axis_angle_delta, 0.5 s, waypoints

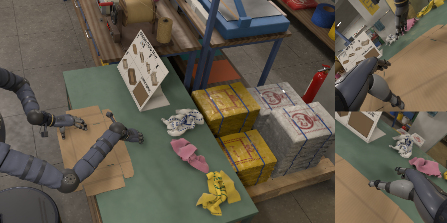R 657 -84 911, -14 18 -97, 97 24 -10, 78, tips 73 37 113, 24 130 111, 4 130 119, -14 122 116, -31 108 100. L 425 54 900, 34 -1 -94, -94 1 -34, 96, tips 15 12 123, 21 -106 124, 4 -106 126, -13 -107 122, -28 -104 102. Base. Camera 313 -1116 2270, 33 62 -72, 93 -36 11

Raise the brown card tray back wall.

right position: 0.0 0.0 0.0; gripper: 2.3; thumb: -1.2 6.3 -3.6; index: 0.1 -0.7 -0.2; middle: 0.1 1.1 -0.8; ring: -0.3 1.3 -1.0; little: -0.9 1.2 -1.2
left position: 0.0 0.0 0.0; thumb: 0.0 0.0 0.0; index: 0.0 0.0 0.0; middle: 0.0 0.0 0.0
base: 0.0 0.0 0.0
